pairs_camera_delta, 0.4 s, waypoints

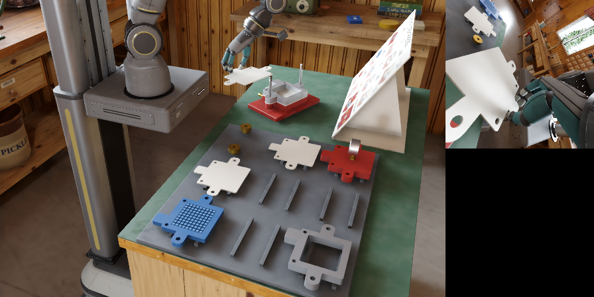R 36 -232 1288, -13 72 68, -83 30 -47, 22, tips 13 20 105, 18 55 106, 4 54 105. Base. Camera 657, -1 -84 -55

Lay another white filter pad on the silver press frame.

position x=+101 y=-57 z=+85 rotation rx=+0.6 ry=-6.4 rz=-0.5 grip=-15 thumb thumb_x=+1 thumb_y=+14 thumb_z=-4 index index_x=-1 index_y=-11 index_z=-3 middle middle_x=+0 middle_y=-2 middle_z=-1
